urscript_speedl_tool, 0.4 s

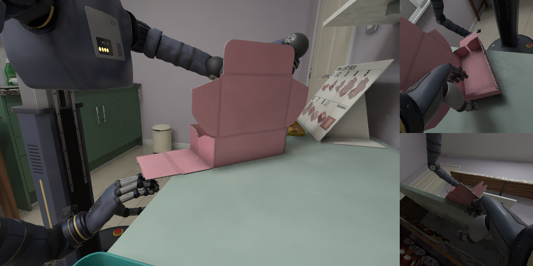R -121 288 433, 88 24 41, 22 -97 10, 52, tips 15 13 124, 21 80 126, 4 81 125, -13 81 122, -27 83 109. L 195 109 590, 3 100 3, 78 -4 62, 70, tips 15 -1 125, 21 -86 126, 5 -87 126, -12 -88 122, -29 -88 109. Base. Camera 1011, 0 27 96, 100 -1 0

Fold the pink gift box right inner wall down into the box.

speedl(in_tool([0.000, 0.002, -0.001, 0.00, 0.00, 0.00]), a=5) # right
rq_move(116) # right
set_thumb([0.000, 0.000, 0.000]) # right
set_index([0.000, 0.000, 0.000]) # right
set_middle([0.000, 0.000, 0.000]) # right
set_ring([0.000, 0.000, 0.000]) # right
set_little([0.000, 0.000, 0.000]) # right
speedl(in_tool([0.038, -0.018, -0.006, -0.06, 0.04, -0.57]), a=5) # left
rq_move(0) # left
set_thumb([-0.001, 0.012, -0.004]) # left
set_index([0.000, -0.022, -0.005]) # left
set_middle([-0.002, -0.025, -0.001]) # left
set_ring([0.000, -0.029, -0.002]) # left
set_little([0.005, -0.020, -0.010]) # left
set_base([0.000, 0.000, 0.000])
